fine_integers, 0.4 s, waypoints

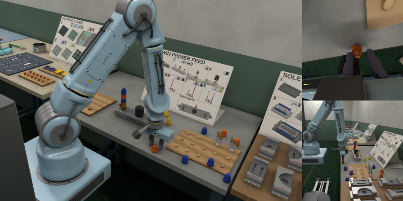R 362 -167 35, 0 0 -100, -1 -100 0, 32. Base. Camera -341 -562 662, 76 45 -47, 54 -84 7
36248,-16665,3513,-31379,115,-11,3209,0,0,0

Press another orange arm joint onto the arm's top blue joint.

36309,-16741,3513,-31399,112,-30,2209,-1,-6,-3
